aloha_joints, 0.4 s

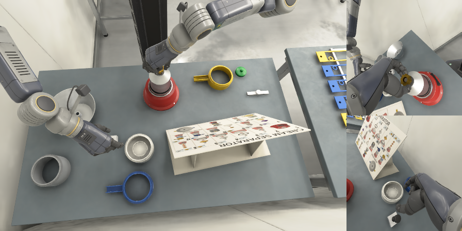R joints 77 69 -112 81 107 -38 -32, 464 -301 172, -13 24 -96, 90 44 -1, 34, tips 15 13 125, 15 81 126, 6 43 74, -10 40 66, -22 39 60. L joints 25 47 -94 104 64 -64 -30, 282 -76 218, 1 1 -100, 25 97 2, 29, tips 15 -24 124, 24 -67 125, 6 -68 125, -10 -42 56, -22 -42 51. Torso joints 744. Base. Camera 655 -171 791, -30 13 -94, 34 94 2
[0.434, 0.827, -1.644, 1.808, 1.123, -1.116, -0.519, 0.30, 0.015, -0.024, 0.124, 0.024, -0.067, 0.125, 0.006, -0.068, 0.125, -0.010, -0.042, 0.056, -0.022, -0.042, 0.051, 1.348, 1.201, -1.953, 1.414, 1.859, -0.659, -0.559, 0.36, 0.015, 0.013, 0.125, 0.015, 0.081, 0.126, 0.006, 0.043, 0.074, -0.010, 0.040, 0.066, -0.022, 0.039, 0.060, 0.744, 0.000, 0.000, 0.000]

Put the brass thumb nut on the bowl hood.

[0.073, 1.015, -1.506, 1.412, 1.647, -1.464, -1.479, 0.15, 0.017, -0.047, 0.117, 0.022, -0.055, 0.122, 0.006, -0.057, 0.121, -0.011, -0.042, 0.056, -0.021, -0.041, 0.051, 1.349, 1.203, -1.954, 1.417, 1.859, -0.658, -0.558, 0.35, 0.015, 0.012, 0.125, 0.015, 0.081, 0.126, 0.006, 0.044, 0.073, -0.010, 0.040, 0.067, -0.021, 0.039, 0.060, 0.744, 0.000, 0.000, 0.000]
